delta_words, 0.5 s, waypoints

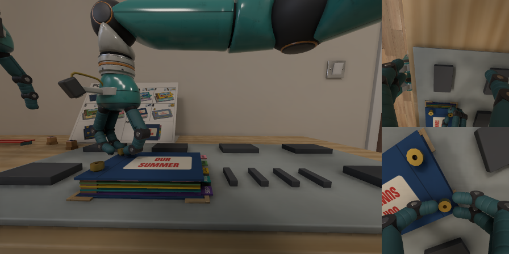R -135 80 261, 0 100 0, -90 0 44, 19, tips 0 -18 130, 12 17 131, -12 17 130. L -354 -24 235, 0 100 -1, 1 1 100, 124, tips 0 71 146, 12 -70 147, -12 -70 146. Base. Head 1 6. Camera 120, 0 10 99, 100 0 0

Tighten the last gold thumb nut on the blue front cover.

R left 1 away 1 ccw 64 open 1t500500500i500500500m500500500 L right 0 close 1t500500500i500501500m500500500 B500500500 E501500
